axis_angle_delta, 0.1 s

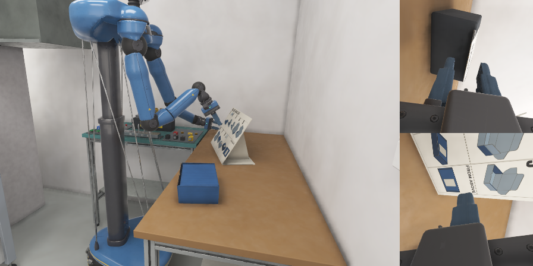R 498 -46 224, 54 1 -84, 84 3 54, 0. L 559 503 78, 94 -28 -18, 17 -5 98, 34. Base. Camera 374 -1374 507, 1 97 -25, 100 -1 3

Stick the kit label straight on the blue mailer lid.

right position: 0.0 0.0 0.0
left position: -0.1 -0.1 0.0; rotation: -0.15 -0.97 -0.19 0.1; gripper: 3.0
base: 0.0 0.0 0.0
